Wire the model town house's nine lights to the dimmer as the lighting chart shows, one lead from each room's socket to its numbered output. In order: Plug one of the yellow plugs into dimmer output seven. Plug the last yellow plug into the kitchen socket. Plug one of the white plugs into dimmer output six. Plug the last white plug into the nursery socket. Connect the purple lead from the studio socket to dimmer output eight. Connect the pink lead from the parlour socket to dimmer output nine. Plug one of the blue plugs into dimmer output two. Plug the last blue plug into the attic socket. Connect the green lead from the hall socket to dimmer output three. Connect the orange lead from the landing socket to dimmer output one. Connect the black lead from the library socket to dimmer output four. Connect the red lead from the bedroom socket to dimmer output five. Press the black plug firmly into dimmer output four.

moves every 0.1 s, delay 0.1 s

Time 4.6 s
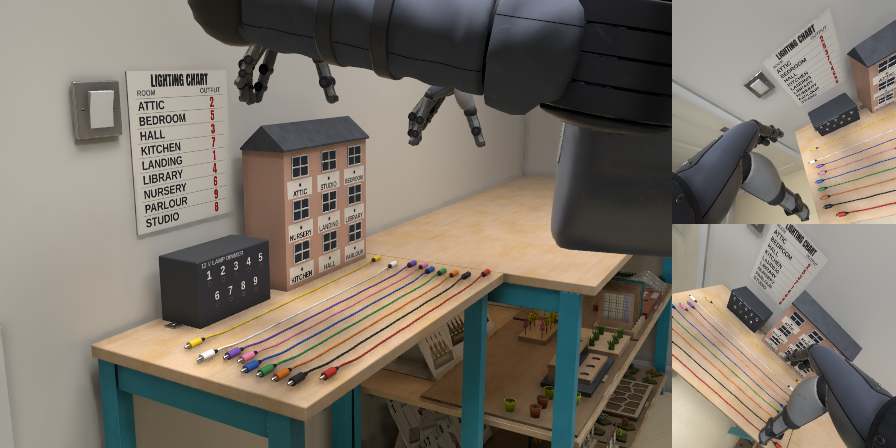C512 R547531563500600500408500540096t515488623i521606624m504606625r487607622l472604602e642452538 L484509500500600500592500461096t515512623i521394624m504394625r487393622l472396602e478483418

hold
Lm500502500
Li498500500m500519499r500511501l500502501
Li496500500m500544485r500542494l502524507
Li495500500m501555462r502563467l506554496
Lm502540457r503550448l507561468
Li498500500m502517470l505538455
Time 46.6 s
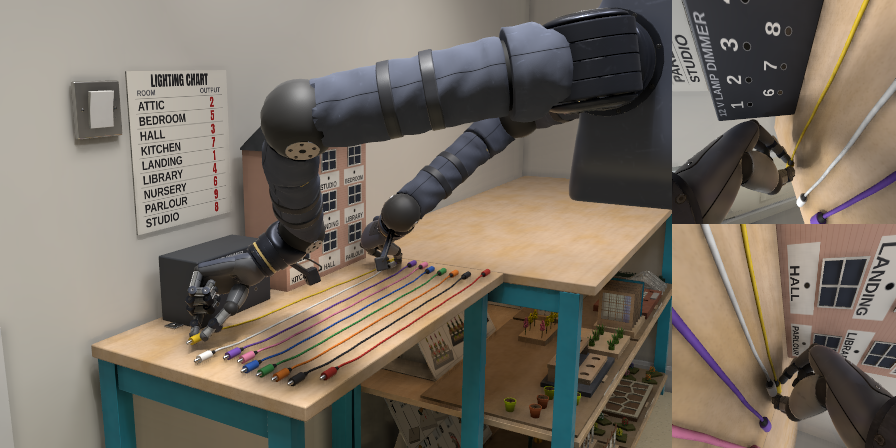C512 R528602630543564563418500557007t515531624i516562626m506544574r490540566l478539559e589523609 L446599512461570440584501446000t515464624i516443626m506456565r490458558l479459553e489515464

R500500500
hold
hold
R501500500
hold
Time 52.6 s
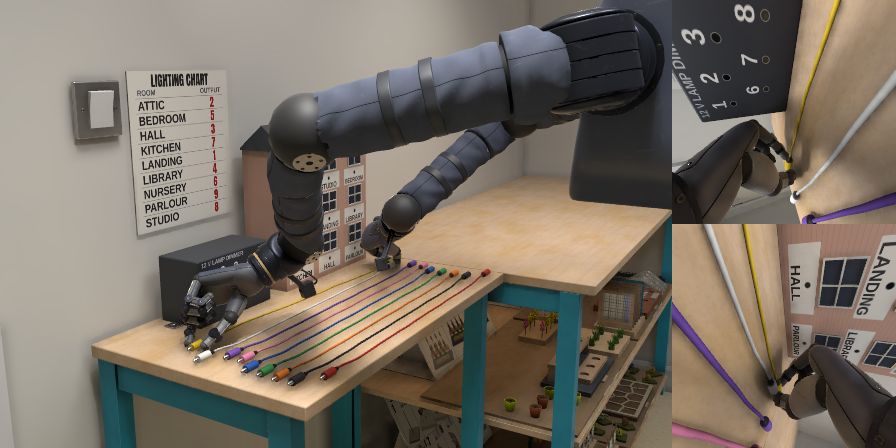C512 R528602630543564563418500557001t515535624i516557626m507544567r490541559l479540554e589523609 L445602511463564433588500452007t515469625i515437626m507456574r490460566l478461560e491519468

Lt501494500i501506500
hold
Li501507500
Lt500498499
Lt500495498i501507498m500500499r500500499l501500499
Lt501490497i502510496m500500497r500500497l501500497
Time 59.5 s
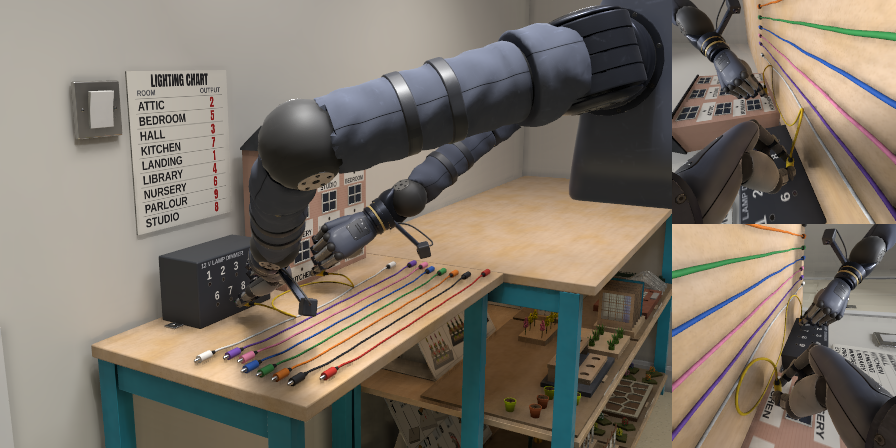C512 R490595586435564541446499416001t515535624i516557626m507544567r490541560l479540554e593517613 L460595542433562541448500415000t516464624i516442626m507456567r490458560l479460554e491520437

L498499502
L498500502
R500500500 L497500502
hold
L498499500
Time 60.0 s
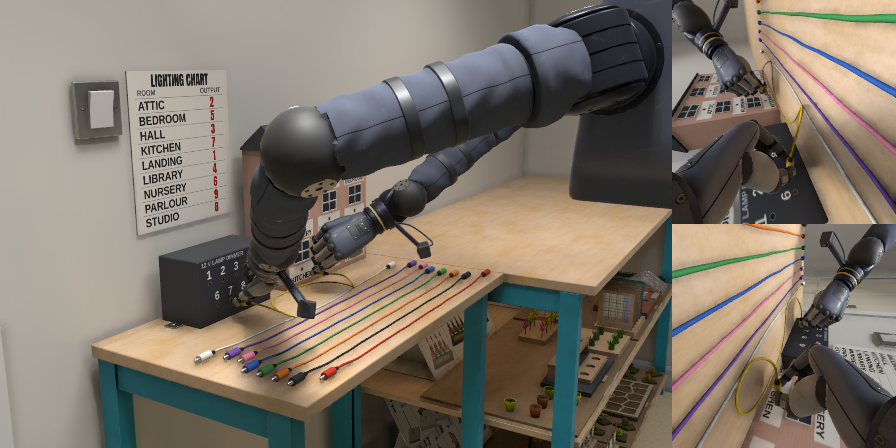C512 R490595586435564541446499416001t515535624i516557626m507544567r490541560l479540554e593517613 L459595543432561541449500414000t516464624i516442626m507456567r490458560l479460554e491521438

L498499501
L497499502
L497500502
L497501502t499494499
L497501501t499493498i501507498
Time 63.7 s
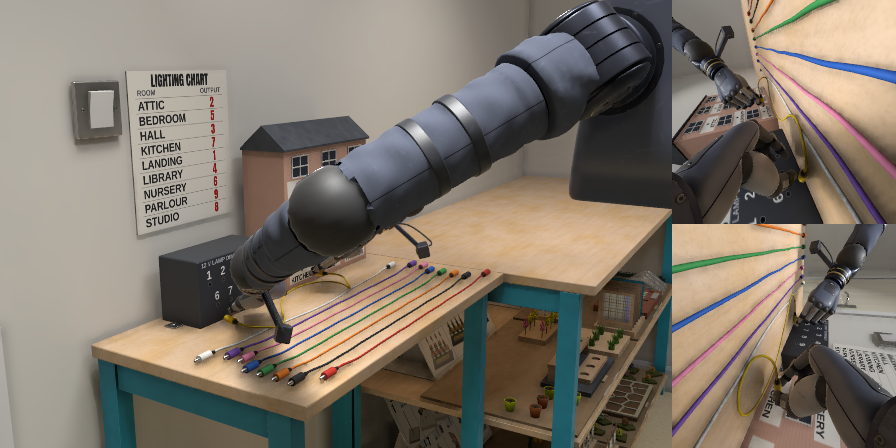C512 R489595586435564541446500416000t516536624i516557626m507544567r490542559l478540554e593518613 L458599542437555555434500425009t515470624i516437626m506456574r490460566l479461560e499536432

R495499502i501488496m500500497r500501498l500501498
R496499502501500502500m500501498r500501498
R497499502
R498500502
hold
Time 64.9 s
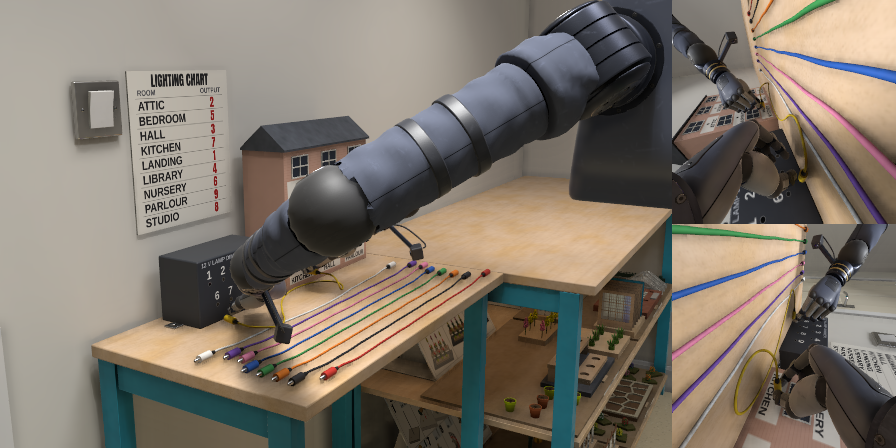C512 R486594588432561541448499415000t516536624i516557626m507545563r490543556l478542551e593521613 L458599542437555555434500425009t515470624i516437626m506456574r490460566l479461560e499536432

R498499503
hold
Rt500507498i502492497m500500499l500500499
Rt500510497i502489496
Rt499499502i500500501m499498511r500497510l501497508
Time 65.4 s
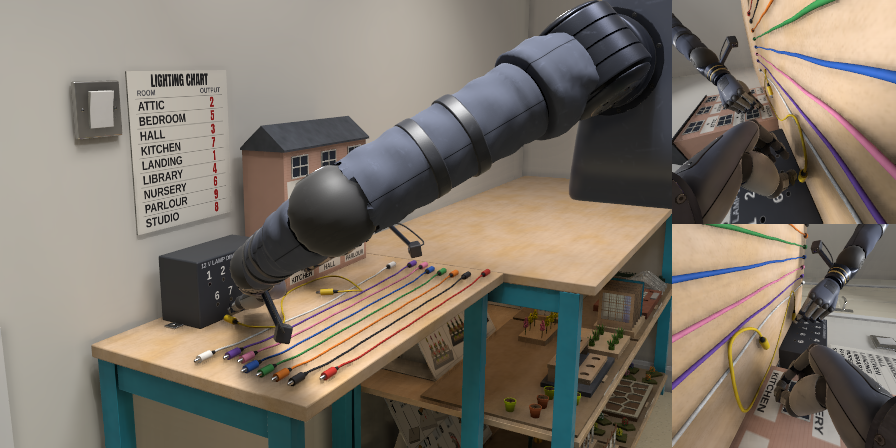C512 R486594589431561539451499413000t517541623i517551624m507545563r490543556l478542551e594521613 L458599542437555555434500425009t515470624i516437626m506456574r490460566l479461560e499536432

Rt498500502i499499501l501497509
Rt499502501
Ri500497499
Rt501510496i502489496m500500499r500500499l500500499
Rt501517493i503483493m501500497r500500497l501500497 Lt500499500i500501500
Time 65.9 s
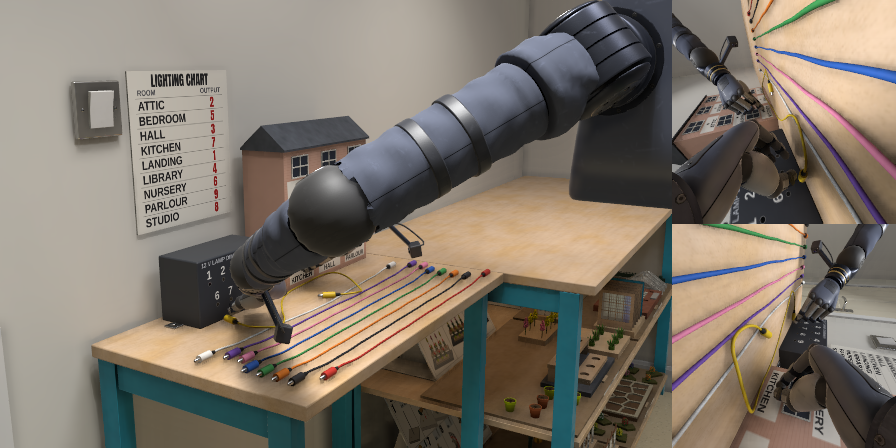C512 R486594589431561539451499413000t515540625i517552626m506543574r490540566l479539560e594522613 L458599542437555555434500425009t515470624i516437626m506456574r490460566l479461560e499536432

Rt502524490i504476489 L500499499t500494499i500506499m500500499r500500499l500500499
Rt503525488i504474487m500500497r500500497l501501497 L501499498499501499500t500498500i500501500m500501500r500499500l500499500
Rm500500497r500500497 L501498497498501498500t500496499i500504499m500500499l500500499
Rm500500497r500500497l500500498 L500497496498501498500t500501500i500499500m500500501r500500501l500500501
Rm500500497r500500497l500500498 L500498495498501498500t500497499i500504499m500500499r500500499l500500499
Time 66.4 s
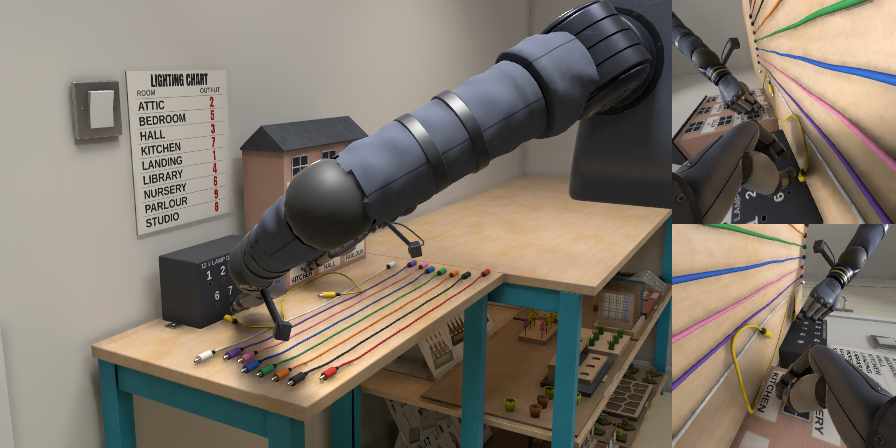C512 R486594589431561539451499413000t513543624i517550625m506543569r490540561l479540555e594522613 L458598541439557555433500426002t515466624i516441625m506456574r490459566l479461559e498535432

Rm500500497r500500497l500500498 L500498495498501498500t500493498i501507498m500500497r500500497l500500498
Rm500500497r500501497l500501498 L500498494498502498500t501491497i502509497l501500497
Rm500500497l500501498 L499498494498502498500t499504501i499496501m500500499r501500500l501500500
Rm500501498 L499500495498502498500t499505502i499496502m500500503r500500502l500500502
Rm500501498r500501499l500501499 L499500496499502499500t500500501i499500500m500500501r500500501l500500501
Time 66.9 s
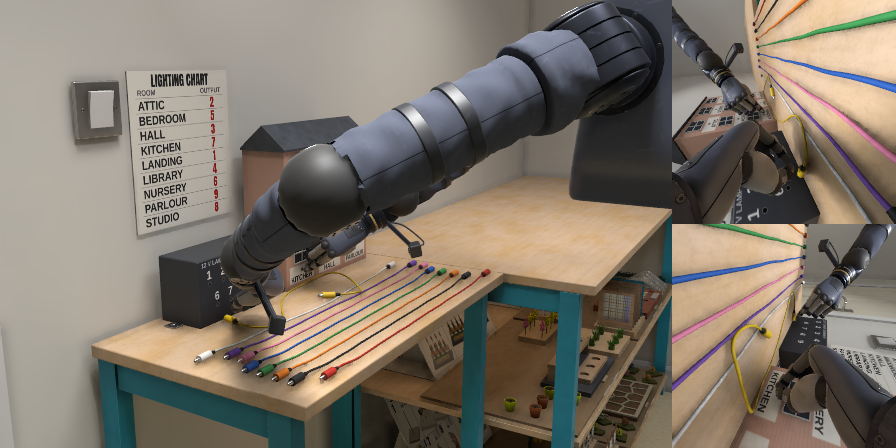C512 R486594589431561539451499413000t513543624i517550625m506543564r490541558l479541552e594522613 L458598538443561555431500428000t515463623i516444624m506456572r490460564l479461558e496531431

Rm500501499 L498501495499502499500t500502501i499497501m500500502r500500502l500500501
Rm500501499r499501499l500501499 L499501494499502498500r500500501l500500501
Rr499501499 L499501495499501499500i499496501
Rr499501499 L500502495499501499500
Rr500501499 L500502496499501499500
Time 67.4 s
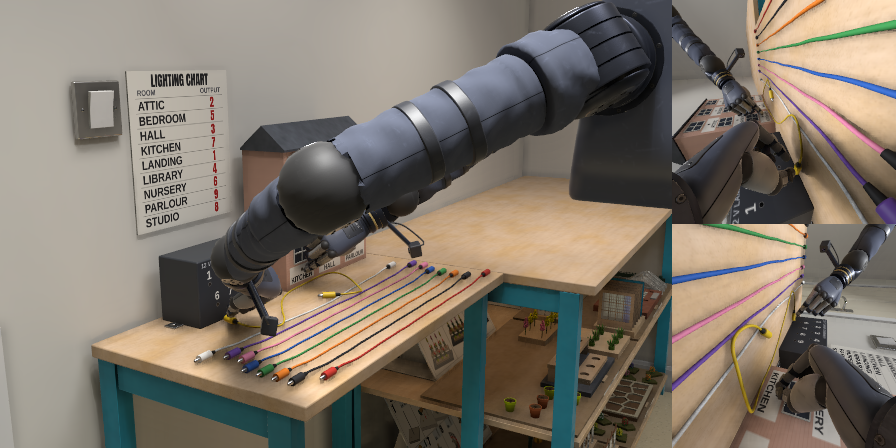C512 R486594589431561539451499413000t513543624i517550625m506545563r490542556l478542551e594522613 L458598535446563555429500430003t515466624i516441625m506456574r490460566l479461560e496530430

L501503497
Rr500501500 L501503498
L500504499
L499505500
L500505500
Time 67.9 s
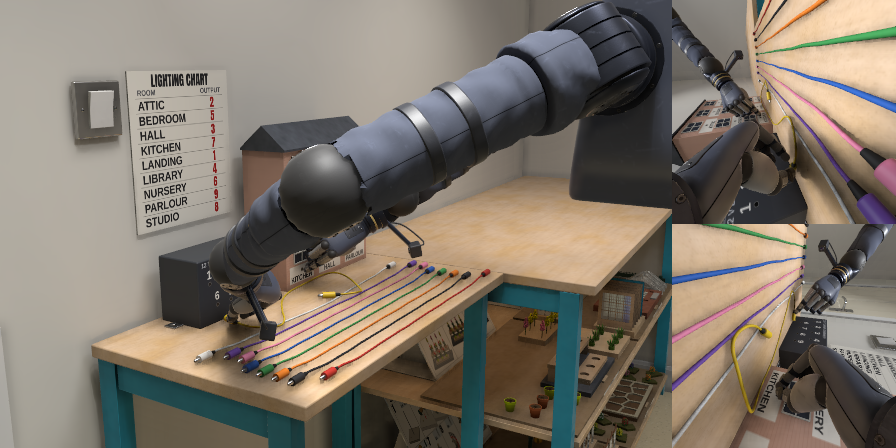C512 R486594589431561539451499413000t513543624i517550625m506545563r490543556l478542551e594522613 L458600534447564555428500430003t515466624i516441625m506456574r490460566l479461560e497531430

L501504500
L501504500
L500504500
L500500500
hold
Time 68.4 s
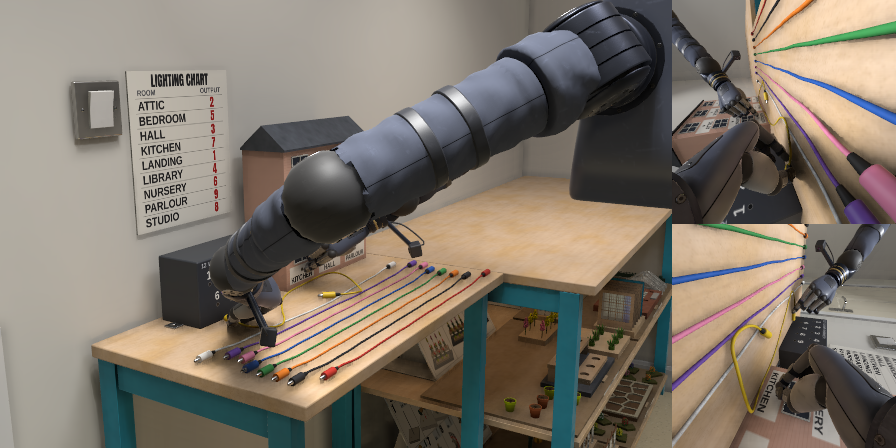C512 R486594589431561539451499413000t513543624i517550625m506545563r490543556l478542551e594521613 L458602534447564555428500430003t515466624i516441625m506456574r490460566l479461560e497532430

hold
hold
hold
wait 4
Li500499500
hold
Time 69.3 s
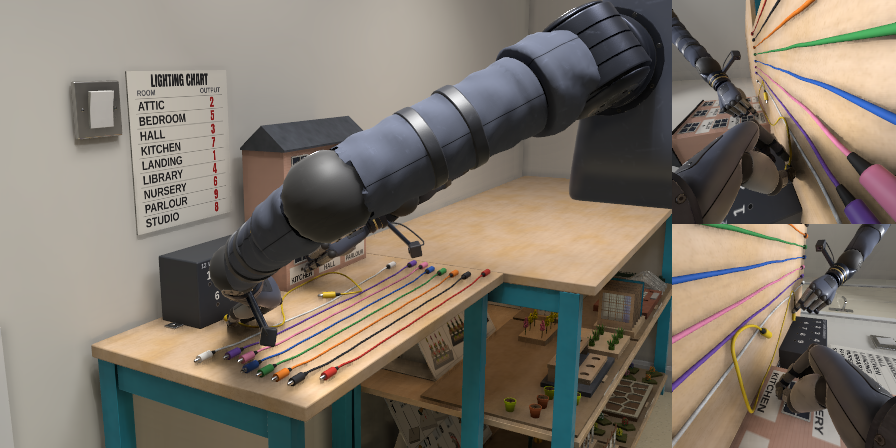C512 R486594589431561539451499413000t513543624i517550625m506545563r490543556l478542551e594522613 L458602534447564555428500430003t515466624i516441625m506456574r490460566l479461560e497532430

hold
Li500499501
hold
Lt500498500i500501500
Lt500495500i500506500
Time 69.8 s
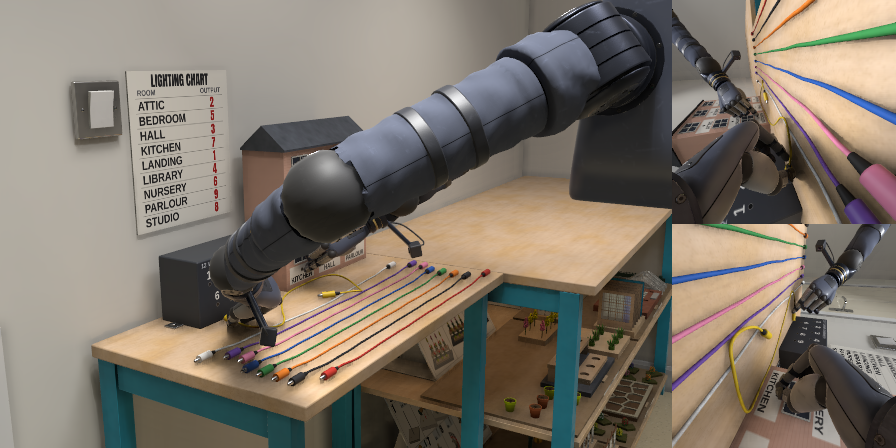C512 R486594589431561539451499413000t513543624i517550625m506545563r490543556l478542551e594521613 L458602534447564555428500430003t515466624i516440626m506456574r490460566l479461560e497532430

Li501506500
Lt500495500i501507500
Lt500495500i501506499
Lt500497499i501506498
Lt501493498i502511497m500500497r500500498l500500498
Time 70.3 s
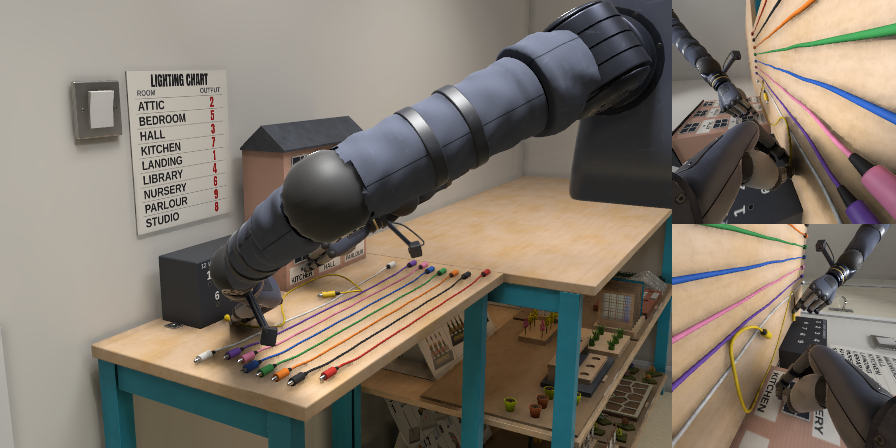C512 R486594589431561539451499413000t513543624i517550625m506545563r490543556l478542551e594522613 L458602534447564555428500430000t515462625i516444627m506456574r490460566l479461560e497532430

Lt501492497i502511496r500500497
Lt501491497i502512496m500500497r500500497l501500497
Li502509497m500500497r500500497
Lt501491498i501506498m500500497r500500497l501499498
Lm500500497l500499498
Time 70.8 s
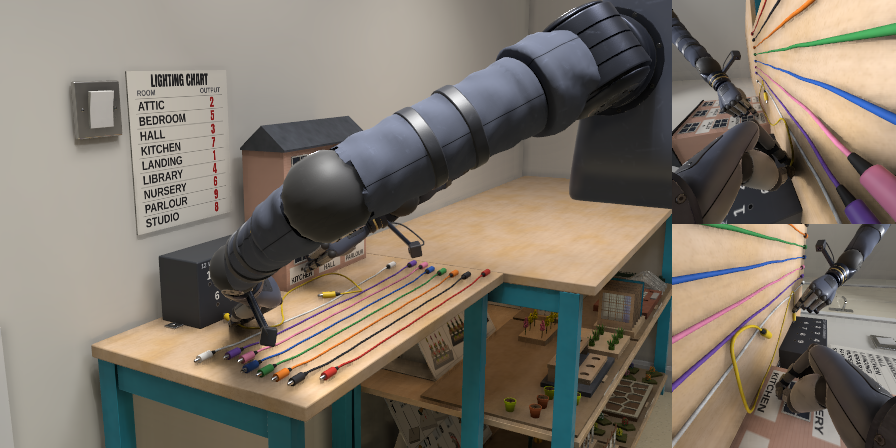C512 R486594589431561539451499413000t513543624i517550625m506545563r490543556l478542551e594522613 L458602534447564555428500430000t515463625i517449625m506456571r490460563l479461557e497532430

Lt500490498i500507498r500499498
Li501507498
Lr500499500
hold
hold
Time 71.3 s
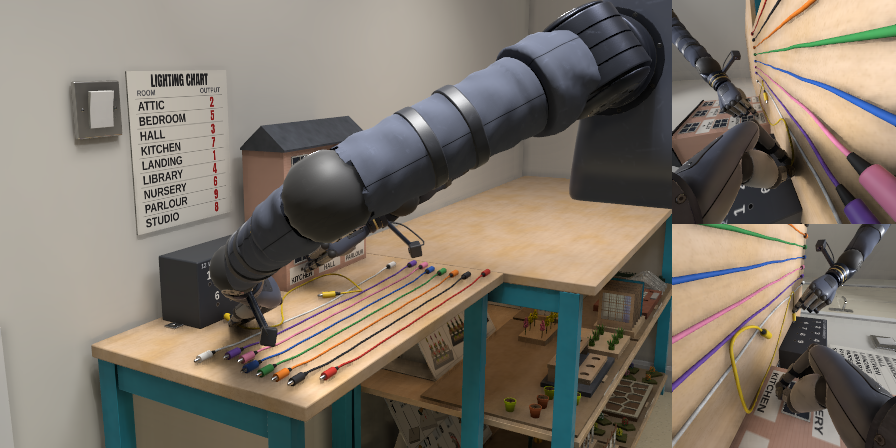C512 R486594589431561539451499413000t513543624i517550625m506545563r490543556l478542551e594522613 L458602534447564555428500430000t515463626i517448626m506456568r490459560l479460555e497532430

hold
L500500500499501500500t500496498i500501499m500500502r500500502l500500502
Lt500503499i499493500m500500505l500500503
L500499500t501506499i499489500m500500506
L500500500t501506499i499488499r500500502
L500500500i499492499l500500502
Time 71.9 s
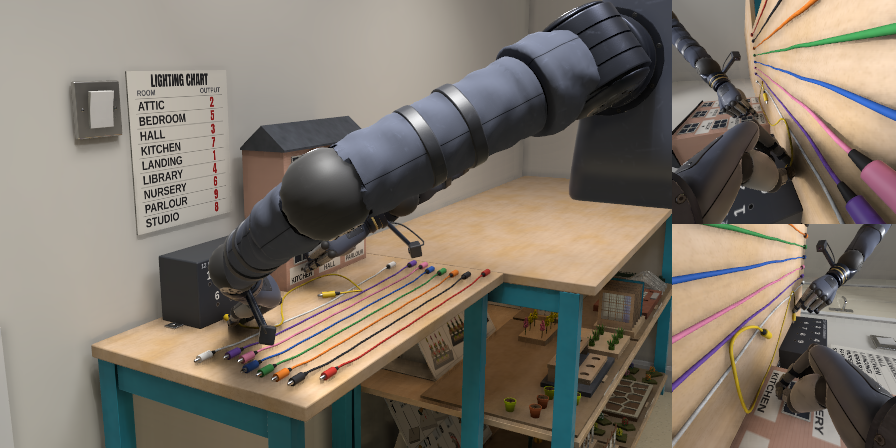C512 R486594589431561539451499413000t513543624i517550625m506545563r490543556l478542551e594522613 L458602534447565555428500431000t515465625i516443626m506456572r490459562l479460557e497531430

Lt500502500i500498500r500500502
Ll500501501
Li500501500r500501501l500501501
Lr500501501
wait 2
L498499501501501500500r500500501
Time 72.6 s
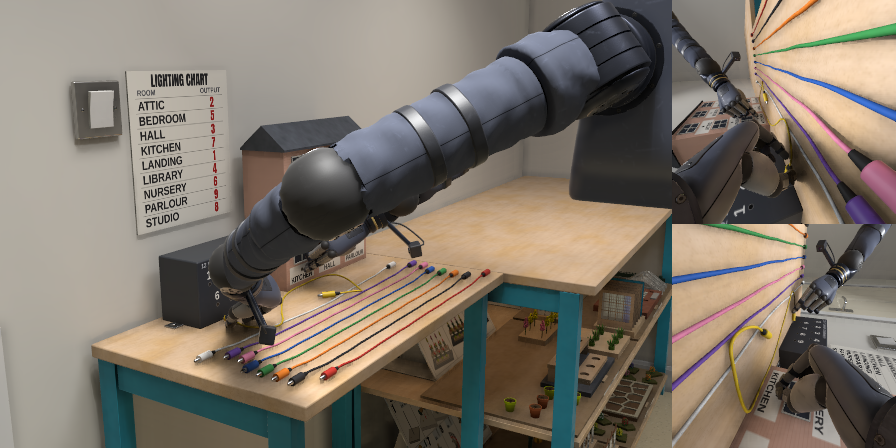C512 R486594589431561539451499413000t513543624i517550625m506545563r490543556l478542551e594521613 L458602534447565555428500431008t515470624i516437625m506456574r490460565l479461560e497532430

L497498502
L498499503500501500500
L497499503
L497499503
L497499503
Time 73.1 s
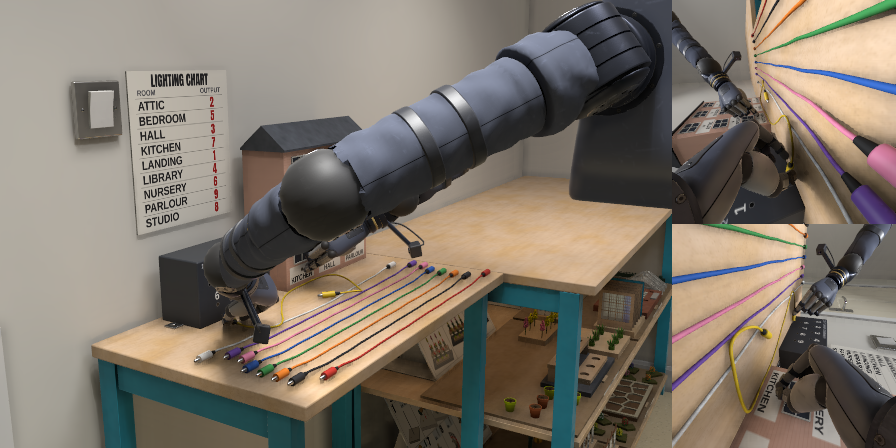C512 R486594589431561539451499413000t513543624i517550625m506545563r490543556l478542551e594521613 L457601535448564556427500432008t515470624i516437625m506456574r490460566l479461560e497532432

L497500503
L497501502
L498501502
L499502501
L500502500
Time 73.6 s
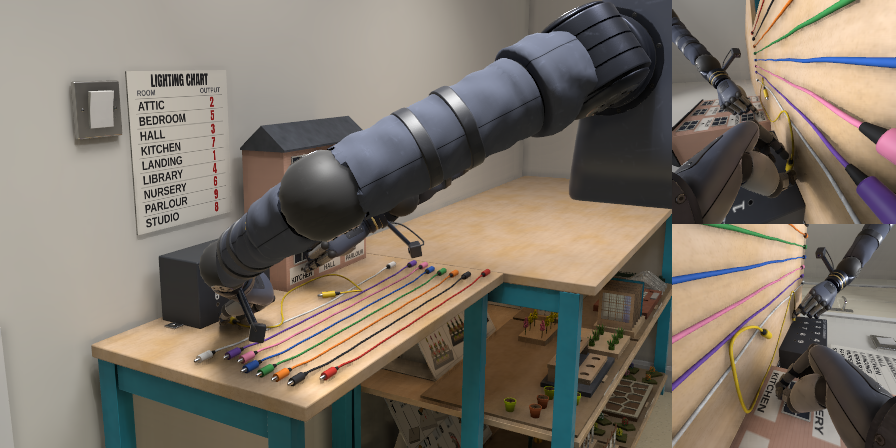C512 R486594589431561539451499413000t513543624i517550625m506545563r490543556l478542551e594521613 L455602536448564556427500432008t515470624i516437625m506456574r490460566l479461560e496533434

L500502500
L500502500
L500502500
L500500500
Li500500501
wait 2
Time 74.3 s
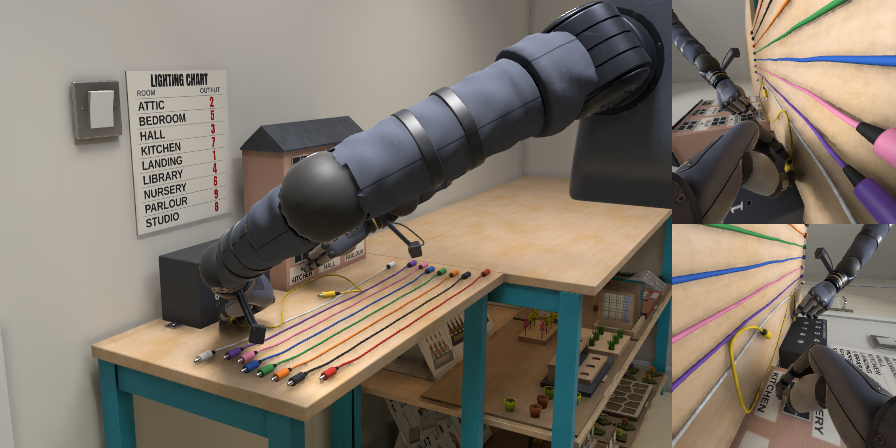C512 R486594589431561539451499413000t513543624i517550625m506545563r490543556l478542551e594522613 L455602536448564556427500432008t515470624i516437625m506456574r490460566l479461560e496533434

hold
Li499499500
Lt500495500i500506500
hold
Lt500494500i501508499
Lt500495500i501509499
Lt500497499i501506498
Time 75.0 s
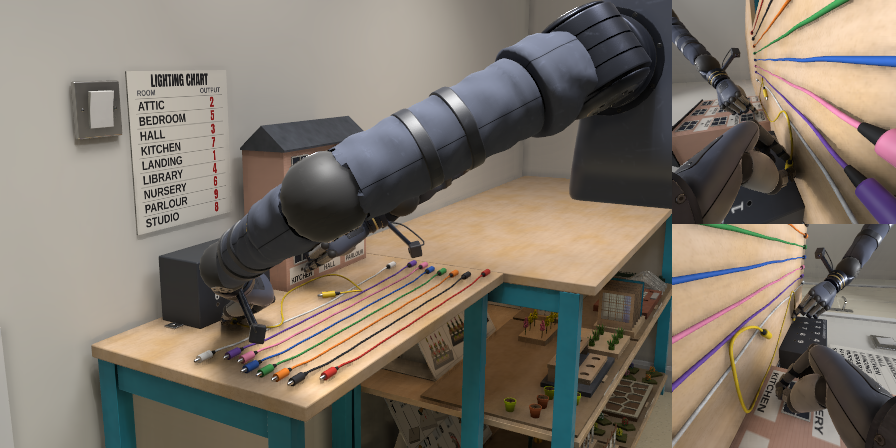C512 R486594589431561539451499413000t513543624i517550625m506545563r490543556l478542551e594522613 L455602537448564556427500432002t515466625i516441626m506456574r490460566l479461560e496533434

Lt501493497i502509496m500500498r500500498l500500498
Lt501492497i502509496m500500497r500500497l501500497
Lm500500497
Li501508497m500500497r500500497l501499497
Lm500500497r500500497
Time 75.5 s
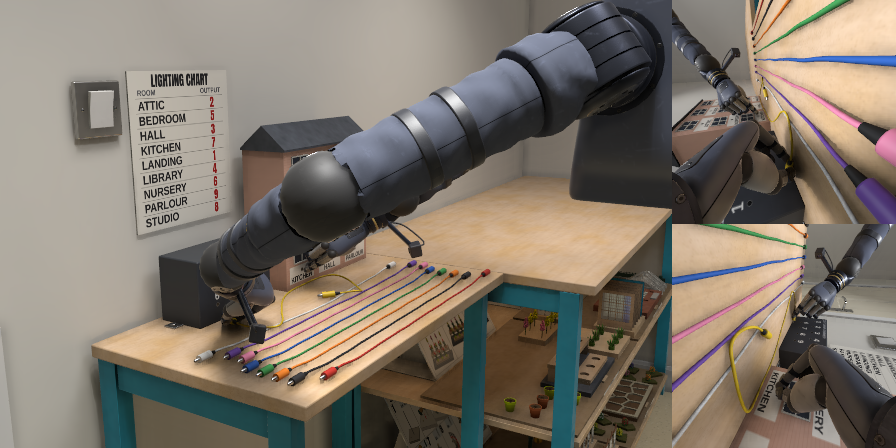C512 R486594589431561539451499413000t513543624i517550625m506545563r490543556l478542551e594522613 L455602537448564556427500432001t515465624i516443626m506456571r490460564l479461557e496533434

hold
Lt501493498i501508498m500500497r500500497l500500498
Lm500500497
Lt501492498m500500497r500499498l500499498
hold
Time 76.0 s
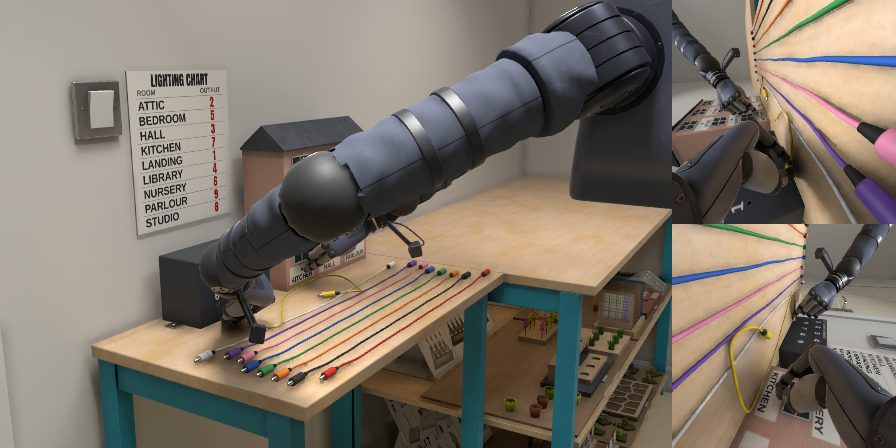C512 R486594589431561539451499413000t513543624i517550625m506545563r490543556l478542551e594522613 L455602536448564556427500432001t515465624i516443626m506456567r490460560l479460554e496533434

Lt501490497i502510496m500500498r499499499l500499499
L501500500t501488496i502512495m500499498r499499498l500499499
L501498500500499500500
L502497500500498500500t501490497i502510497r500499498l500499499
L504495500500498500500t501494498i501507498l500500499
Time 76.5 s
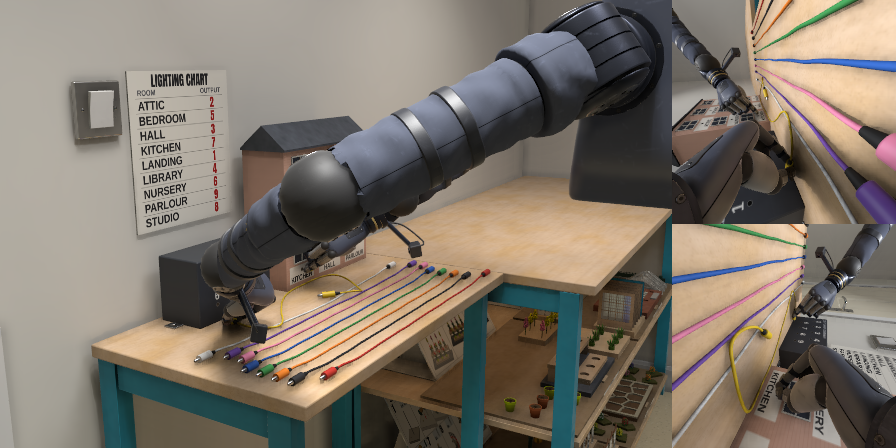C512 R486594589431561539451499413000t513543624i517550625m506545563r490543556l478542551e594522613 L455602536447564556427500431001t515465624i516443626m506455564r490458557l479458552e496533434

L504494500500498500500t501495498i501506498m500501501r500500501l500501501
L503494500501497500500t501495499m500501502
L503495501501496500500r500500502
L504496502500496500500m500500502l501500501
L505495505500495501500
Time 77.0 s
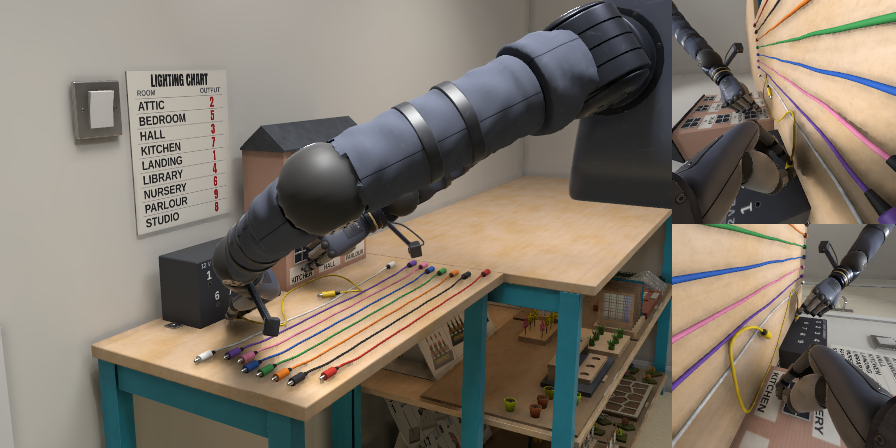C512 R486594589431561539451499413000t513543624i517550625m506545563r490543556l478542551e594522613 L457599536444564553432501427001t516466625i516443626m506456566r490458558l478459553e496530431

L505496507500493501500
L506495508500492500500
L507495508500492500500
L506495508500492500500
L504496506500493500500
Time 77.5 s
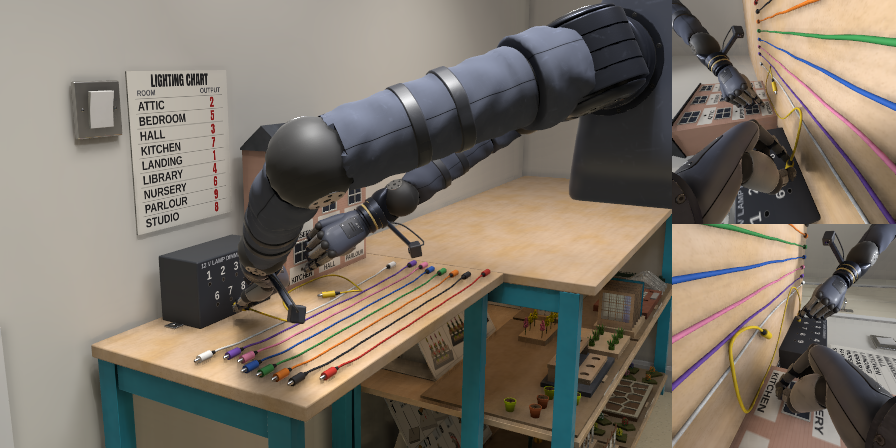C512 R486594589431561539451499413000t513543624i517550625m506545563r490543556l478542551e594521613 L460597540437564545442500418001t516466625i516443626m506456567r490458559l479459553e493524434

L502497504500495500500
L500498503500497500500
L500499502500498500500
L500500501500498500500
L500500501
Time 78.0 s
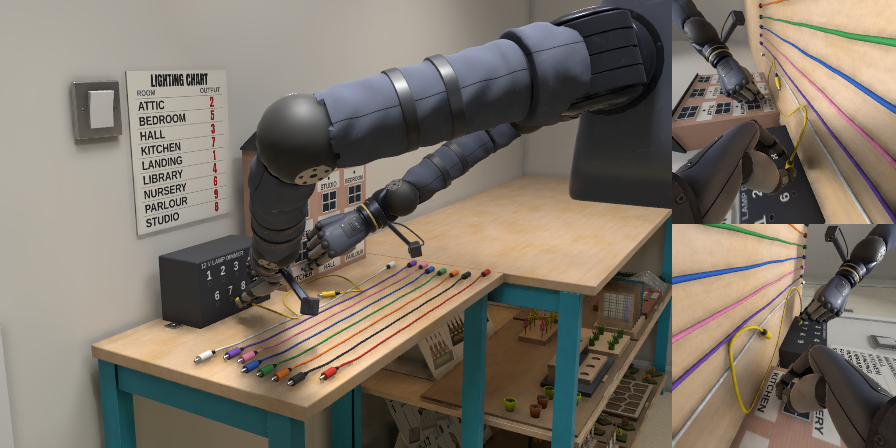C512 R486594589431561539451499413000t513543624i517550625m506545563r490543556l478542551e594521613 L461595542434564540449500414001t516466625i516443626m506456567r490458559l479459553e490518438

L499500502500499500500
hold
hold
hold
L500499501500500501500
L499499502
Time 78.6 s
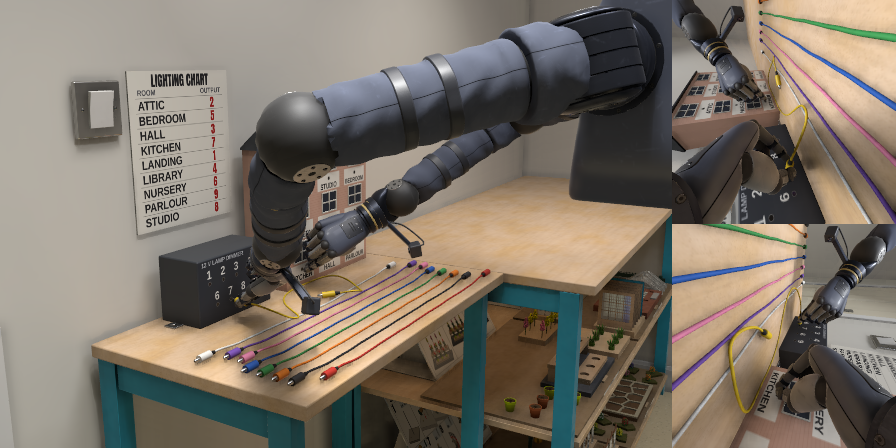C512 R486594589431561539451499413000t513543624i517550625m506545563r490543556l478542551e594521613 L460595542433563539450500413001t516466625i516443626m506456567r490458559l479459553e490518439

L498500502t500493498i501505499r500501501
L497500502
hold
L499500500
hold
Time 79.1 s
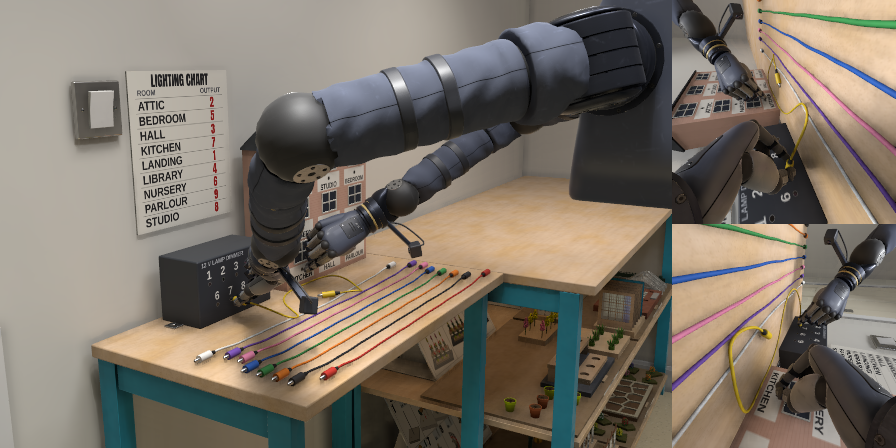C512 R486594589431561539451499413000t513543624i517550625m506545563r490543556l478542551e594521613 L459595543433563539450500413001t516465624i516443626m506456567r490459560l479459553e490518440

hold
hold
L499500501
hold
L499500501
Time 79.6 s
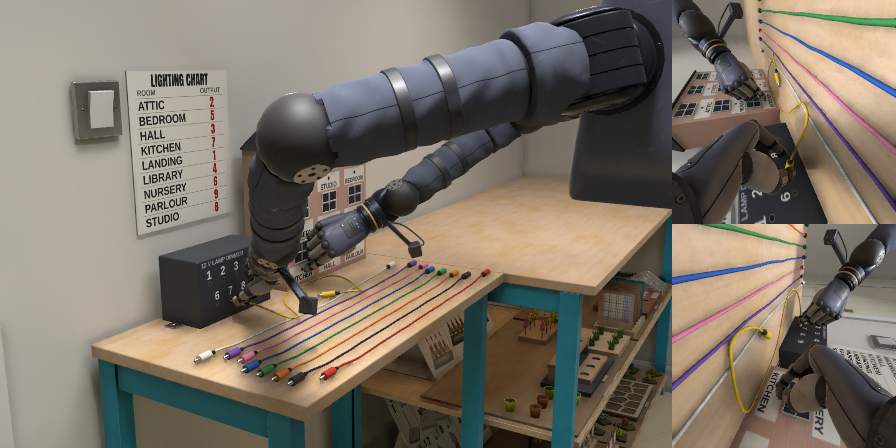C512 R486594589431561539451499413000t513543624i517550625m506545563r490543556l478542551e594522613 L459595543433563539450500413001t516465624i516443626m506456567r490459560l479459553e490518440

hold
Li500507498
Lt500493498i501508498r500499499
Lt500491497i501509497m500500499r500499498l500500499
Lt501490497i502510497m500500497
Lt501489496i502511496r500499498l500499498
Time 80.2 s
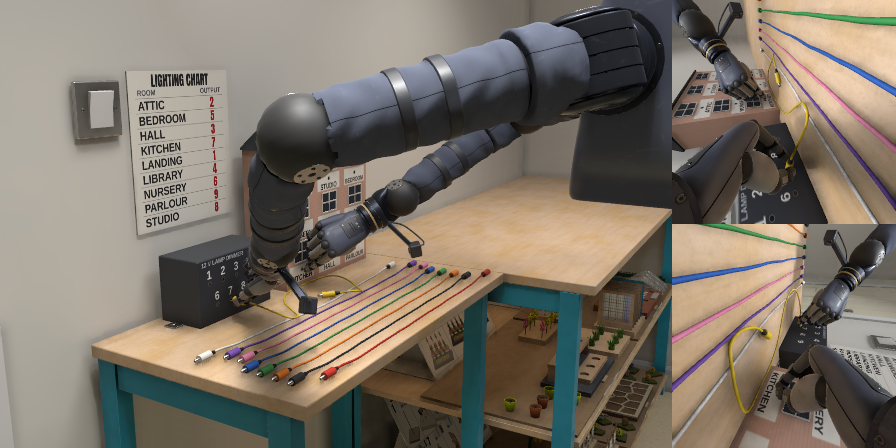C512 R486594589431561539451499413000t513543624i517550625m506545563r490543556l478542551e594522613 L459595543433563539450500413001t516465624i516443626m506456567r490458559l479459553e490518440

Lt501488496i502512496r500499498
Lm500499499
Lt500493498i500506498
L499500501t500492498i501508498
L498500501t500491497i501509497
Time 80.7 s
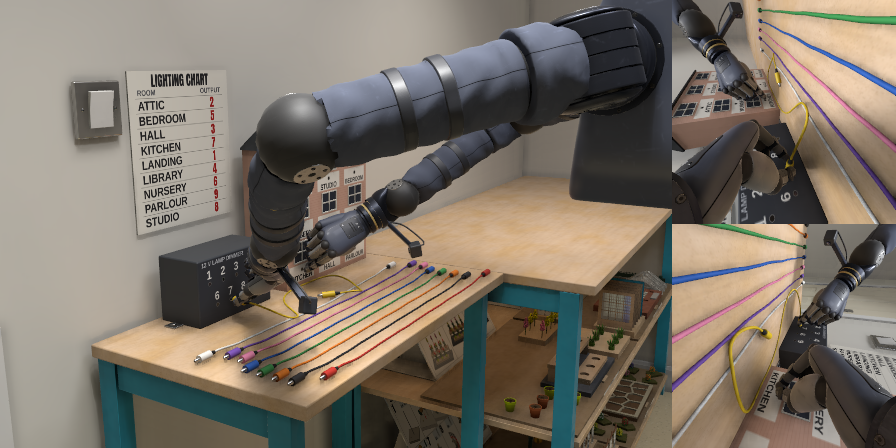C512 R486594589431561539451499413000t513543624i517550625m506545563r490543556l478542551e594522613 L459595543433563539450500413001t516465624i516443626m507455563r490457556l479458551e490518440

Lt501490497i502511496
Lt501489496
L499500500t501488496i502512496
Lm500500499
hold
hold
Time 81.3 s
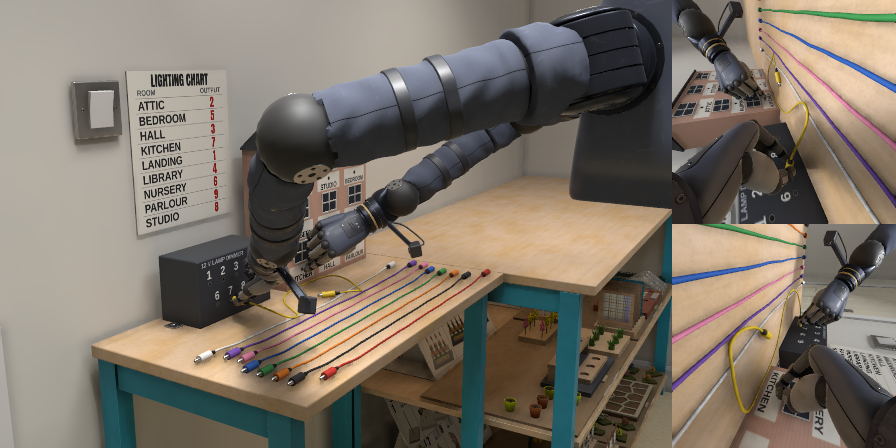C512 R486594589431561539451499413000t513543624i517550625m506545563r490543556l478542551e594522613 L459595543433563539450500413001t516465624i516443626m507454563r490457556l479458551e490518440

hold
L498500501
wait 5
L498500501
L497500501
hold
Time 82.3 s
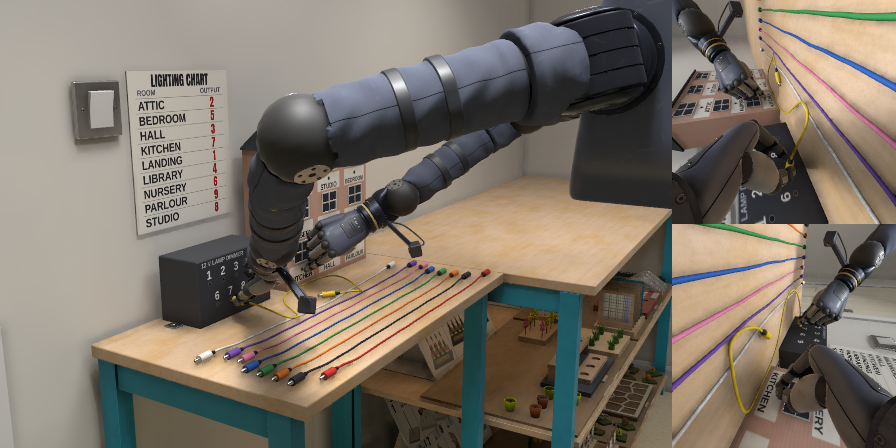C512 R486594589431561539451499413000t513543624i517550625m506545563r490543556l478542551e594522613 L459595544433563539450500413001t516465624i516443626m507455563r490457556l479458551e490518440

hold
hold
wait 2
L497500501t500485495i503515494
L496500502t500484495i503516494
hold
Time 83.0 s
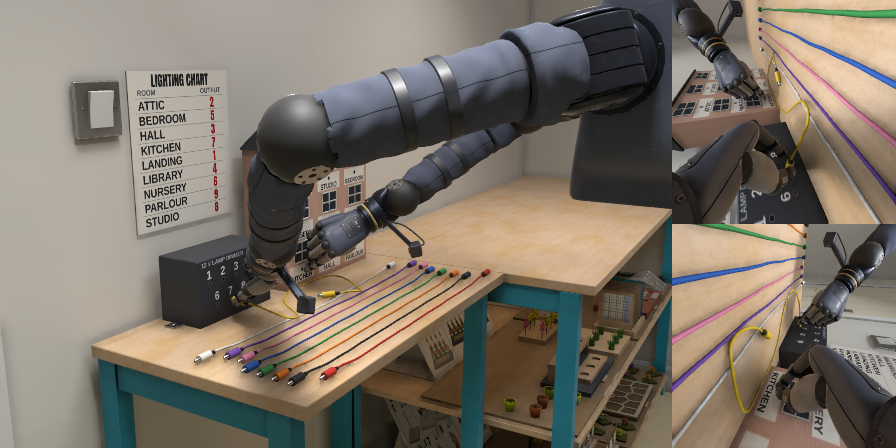C512 R486594589431561539451499413000t513543624i517550625m506545563r490543556l478542551e594522613 L458596544433563539450500414000t516465624i517444626m507455563r490457556l479458551e490518441

hold
hold
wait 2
L496499502
L496499503
hold
